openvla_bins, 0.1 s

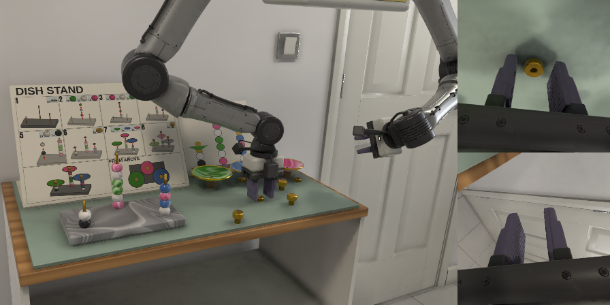R 362 -23 1274, -44 19 88, -16 -98 13, 26. L 83 104 1230, -5 96 29, 88 -9 47, 38. Base. Camera 1304, 5 -96 -29

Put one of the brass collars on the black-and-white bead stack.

128 128 128 128 128 128 70 128 129 128 128 128 128 104 128 128 128
